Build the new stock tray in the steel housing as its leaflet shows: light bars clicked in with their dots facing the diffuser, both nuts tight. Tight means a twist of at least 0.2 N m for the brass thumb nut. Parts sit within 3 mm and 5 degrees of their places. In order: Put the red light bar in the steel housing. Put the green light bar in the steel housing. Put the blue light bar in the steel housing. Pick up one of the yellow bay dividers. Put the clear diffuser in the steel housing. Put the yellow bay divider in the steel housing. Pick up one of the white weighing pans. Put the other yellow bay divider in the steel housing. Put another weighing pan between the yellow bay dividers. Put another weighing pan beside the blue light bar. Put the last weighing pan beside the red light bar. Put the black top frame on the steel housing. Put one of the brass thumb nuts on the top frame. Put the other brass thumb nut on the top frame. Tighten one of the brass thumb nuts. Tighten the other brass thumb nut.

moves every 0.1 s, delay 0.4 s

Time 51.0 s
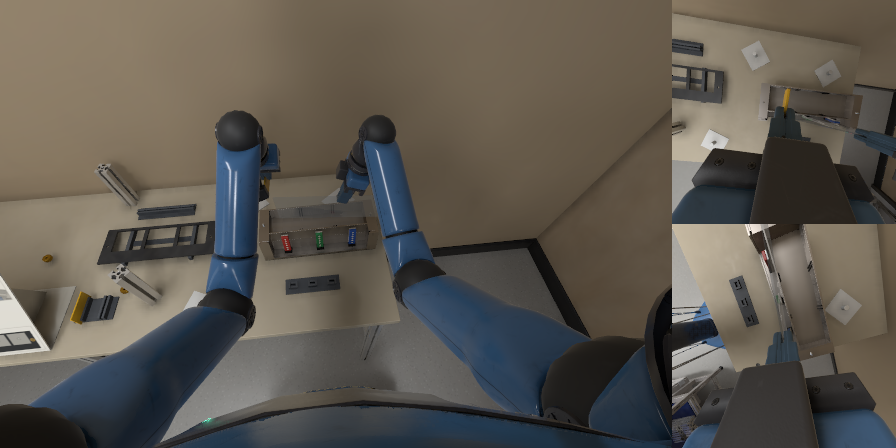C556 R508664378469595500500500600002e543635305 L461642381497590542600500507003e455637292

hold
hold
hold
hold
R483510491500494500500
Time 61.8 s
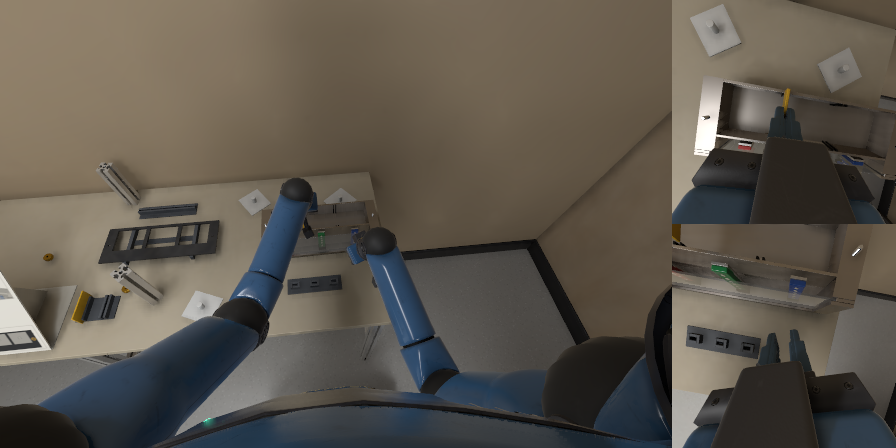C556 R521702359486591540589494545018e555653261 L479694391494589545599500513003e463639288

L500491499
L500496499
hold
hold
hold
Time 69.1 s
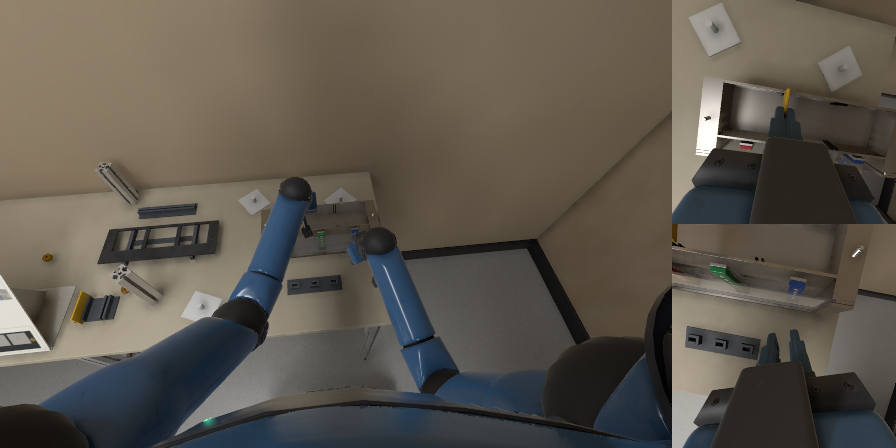C556 R521702359486591539589494545018e555653260 L479693390494590544599500512003e463639286

hold
L500505498
L500501498
L500498498
L499495499
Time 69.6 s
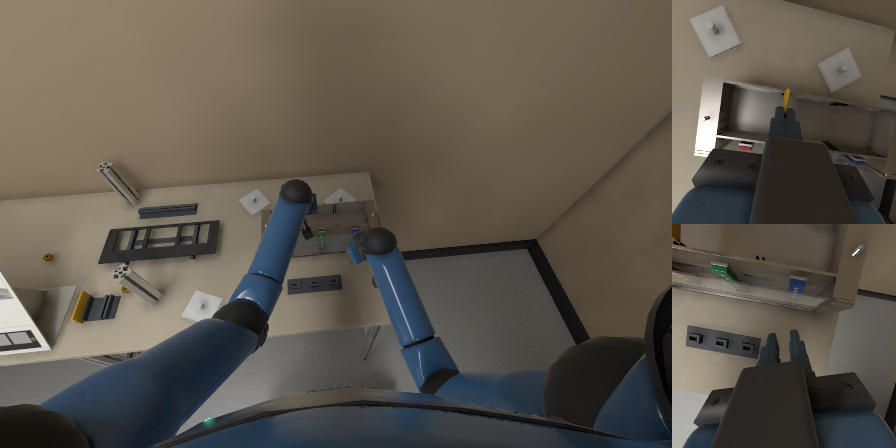C556 R521702359486591540589494545018e555653260 L479694391494589545599500512003e463640287

L499495500
hold
hold
hold
hold
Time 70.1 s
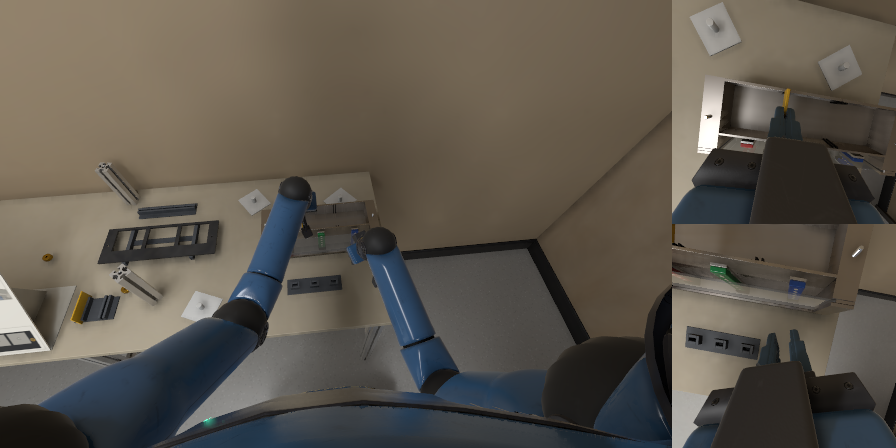C556 R521702359486591539589494545018e555653260 L478692390495590543599500512003e463639286

L501499499503499500500
L501499498505499501500
L500500498504500501500
L500502499
L500503500
L500503500
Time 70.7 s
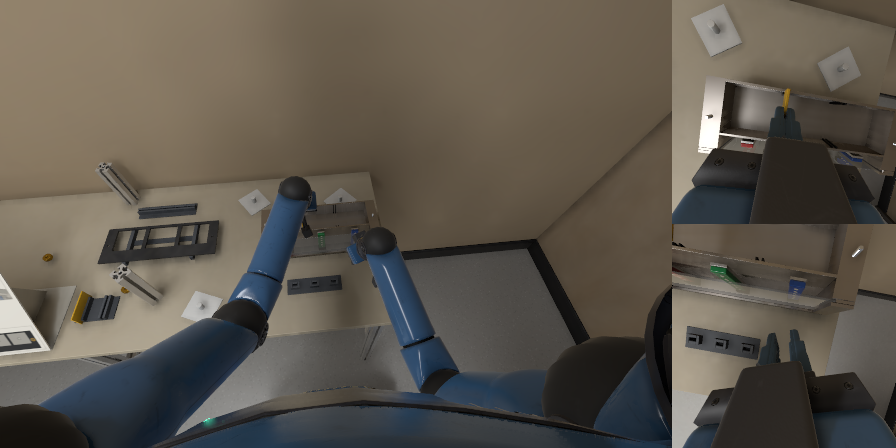C556 R521702359486591539589494545018e555653260 L479692389494589545599500513003e463641284

L500502499
hold
L500500499499500500500
hold
L500501500498500499500
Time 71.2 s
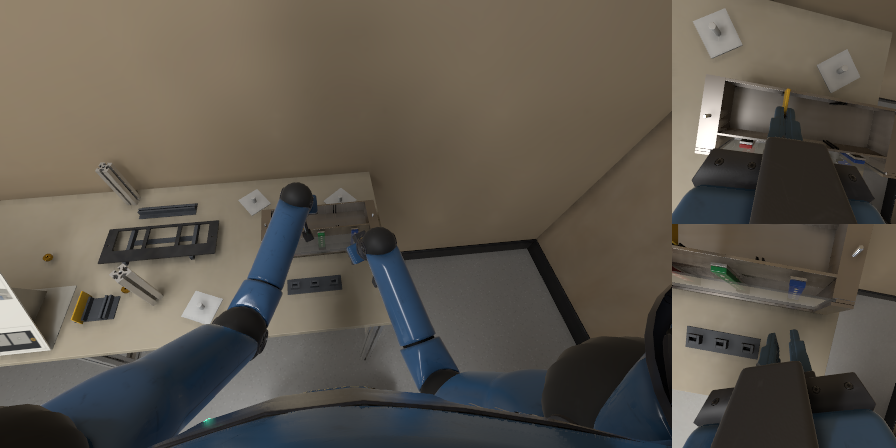C556 R521702359486591540589494545018e555653260 L479693389494588548599501512003e463641283

hold
L500501500498500500500
L500501500
L500501500498500500500
L500501500
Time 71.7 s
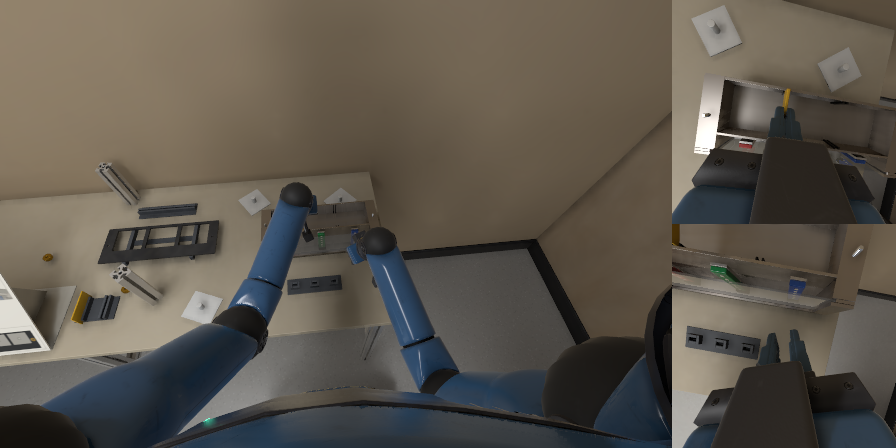C556 R521702359486591540589494545018e555653260 L479694389494589546599500512003e463641285

L500502500
L500503500
hold
hold
hold
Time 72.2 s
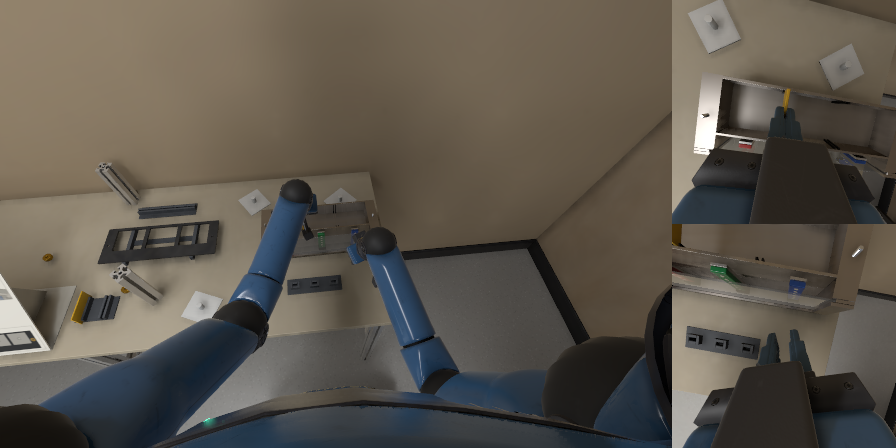C556 R521702359486591540589494545018e555653260 L479695389494590543599500512003e463640286

L500514500
L499526500
L499523500
L500514500
L500506499
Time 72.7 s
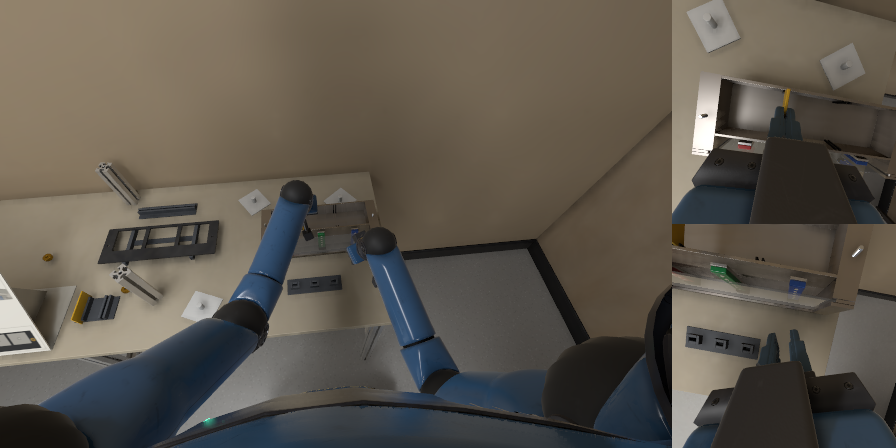C556 R521702359486591540589494545018e555653260 L479698389494590543599501512003e463639287

hold
hold
L500502500500500500517
hold
hold
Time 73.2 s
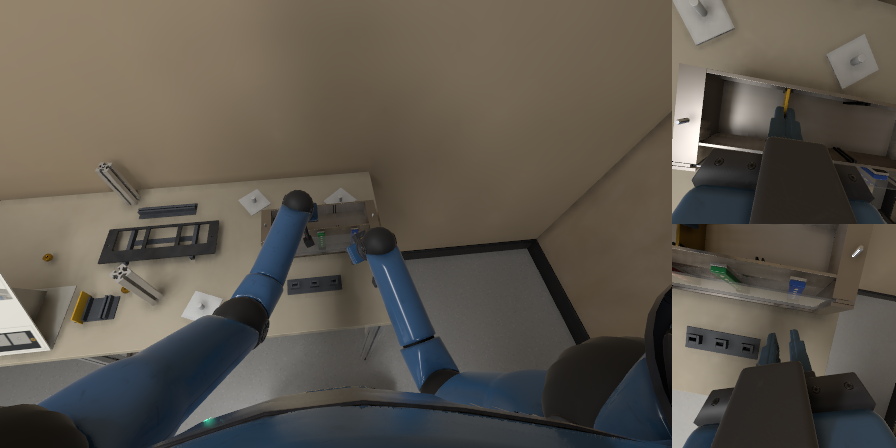C556 R521702359486591540589494545018e555653260 L479705390494590543599500512003e463639288

hold
L500501500500500500500
hold
hold
hold
L501485493
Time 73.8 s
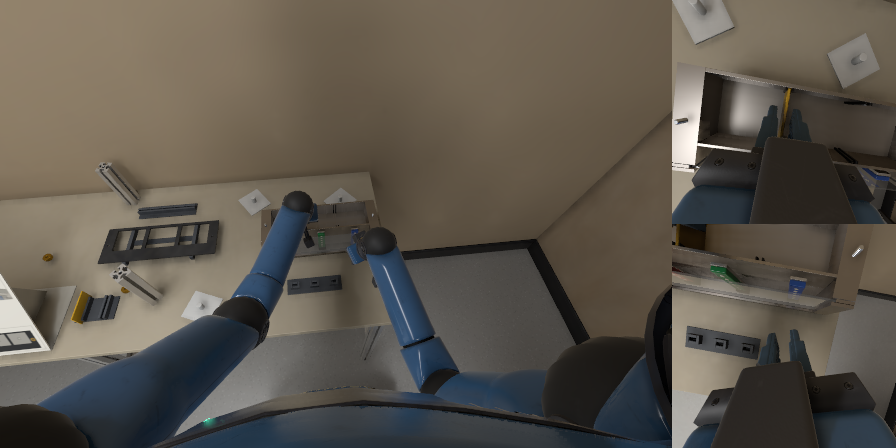C556 R521702359486591539589494545018e555653260 L479705389494590543599500513020e463639287

L500472487
L493467487501501498500
L484466489501501496500
L474467492501501495500
L468470496502501494500
L475479498501501495500
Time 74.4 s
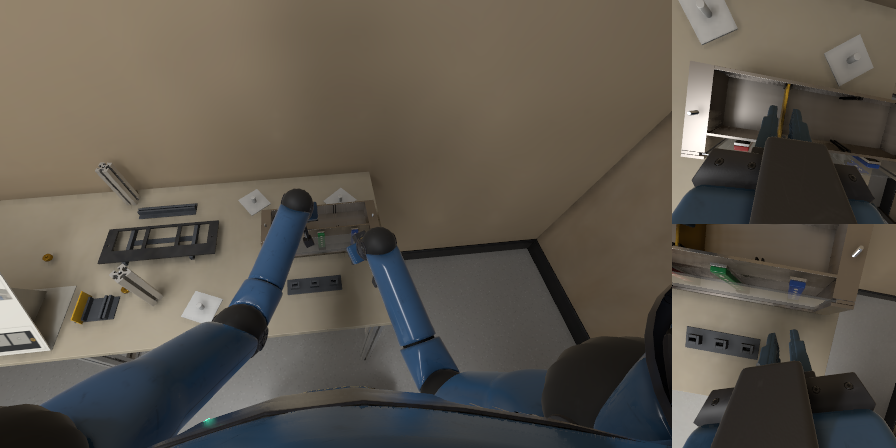C556 R521703359486591539589494545018e555653260 L478695385496590544599499512020e461642281

L487489499
L496496500500500499500
L500499500
hold
hold
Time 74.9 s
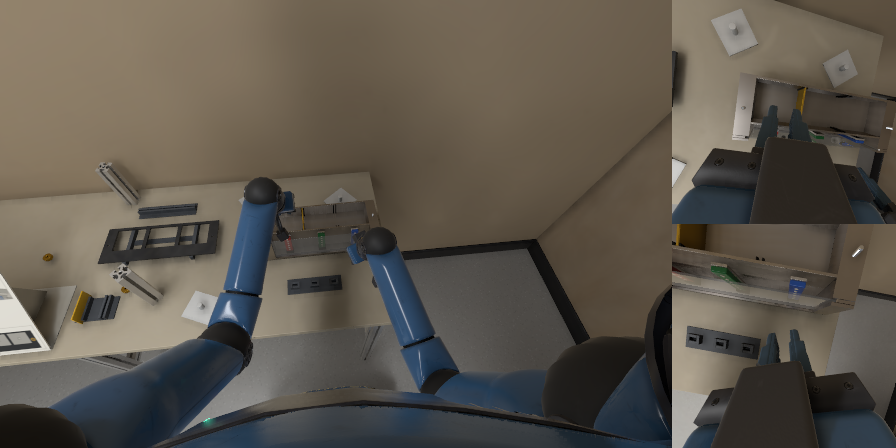C556 R522702359486591540589494545018e556653260 L466682383504589546599490510020e456645278

hold
B499502500
B498508500
B498514500
B497519500
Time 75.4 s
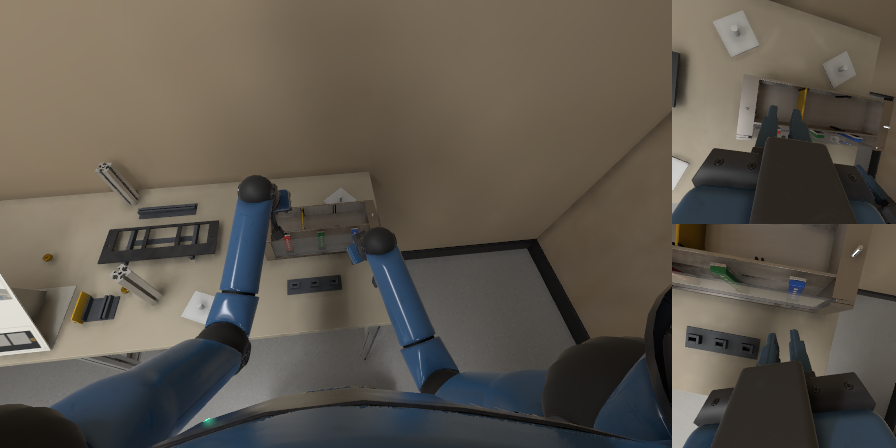C556 R521702359486591540589494545018e555653260 L465682383505589546599490510020e455645278

B496524500
B494529500
B494533499
B493538499
B493542500
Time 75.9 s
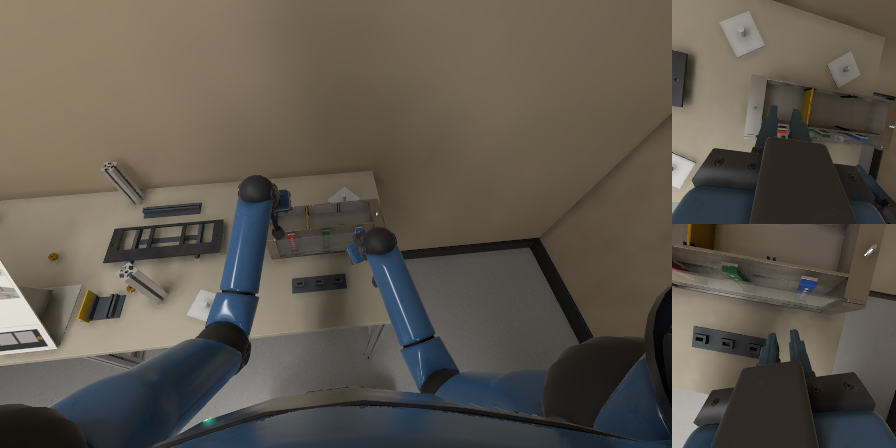C556 R521703358486591539589494545018e553653259 L465682383504589546599490510020e453645277

B492545500
B491548500
B490551500
B490553500
B490554500
